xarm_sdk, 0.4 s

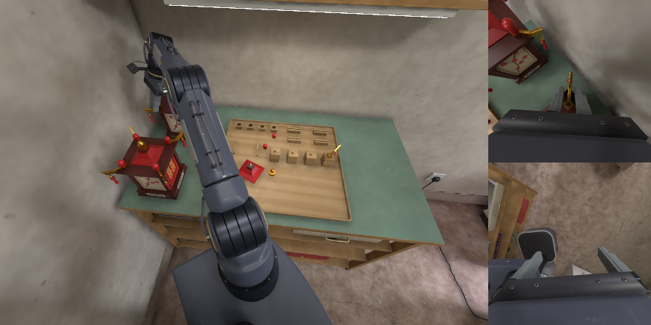R 342 -463 348, 0 0 -100, 0 -100 0, 110. L -4 795 187, -44 -8 -90, -18 98 0, 21. Base. Head 62 55. Camera 5 65 723, 27 51 -82, 88 -47 0
right.set_servo_cartesian([341.7, -462.8, 347.7, 180.0, 0.1, 0.0])
right.set_gripper_position(850)
left.set_servo_cartesian([-3.8, 795.1, 187.2, 180.0, -26.4, -169.7])
left.set_gripper_position(165)
base.move(0.0, 0.0, 0.0)
head.move(62.0, 55.0)

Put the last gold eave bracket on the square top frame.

right.set_servo_cartesian([341.7, -462.7, 347.8, 180.0, 0.1, 0.0])
left.set_servo_cartesian([-1.7, 795.7, 196.7, 180.1, -26.4, -169.7])
left.set_gripper_position(171)
